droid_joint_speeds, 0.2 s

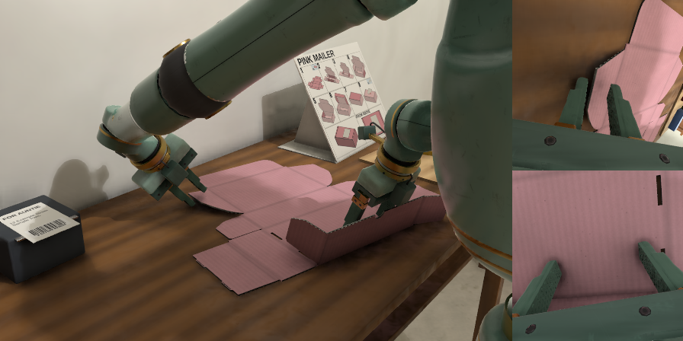R joints 8 -3 -52 98 20 -103 71, 333 41 17, 35 8 -93, 22 -98 0, 89. L joints 55 30 -61 33 131 -73 8, 565 272 27, 16 -63 -76, 10 -76 64, 24. Torso joints 389. Base. Camera -317 619 463, 81 -44 -38, -48 -88 0

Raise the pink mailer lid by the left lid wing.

[0.00, 0.00, 0.00, 0.00, 0.00, 0.00, 0.00, 0.19, -0.01, 0.01, -0.02, 0.11, -0.04, 0.06, 0.07, 0.78, 0.000, 0.000, 0.000, 0.00]
